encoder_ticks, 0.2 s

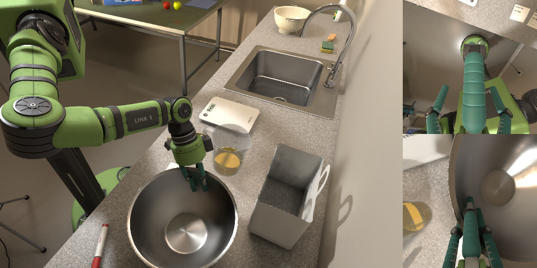R joints 27 90 -46 111 57 -76 60, 386 -533 98, 14 -40 -90, -53 -80 28, 24. L joints 123 3 -75 83 -57 109 -90, 346 -57 450, 0 0 -100, 0 -100 0, 102. Torso joints 855. Camera 274 -881 673, 22 67 -71, 95 -31 0
2359,3067,1524,3311,2692,1184,2735,24,3450,2085,1199,2989,1394,3283,1020,102,855

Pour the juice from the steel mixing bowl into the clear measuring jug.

2344,3049,1513,3302,2664,1191,2747,0,3450,2087,1200,2992,1395,3282,1022,102,855
